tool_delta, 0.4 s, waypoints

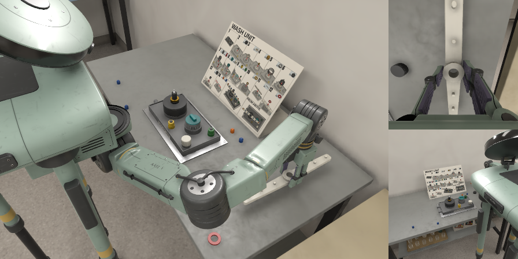R 297 767 594, 0 100 0, 49 0 -87, 42. Base. Camera 824, 0 69 72, 100 0 0

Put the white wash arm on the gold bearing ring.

R433392454500500452493
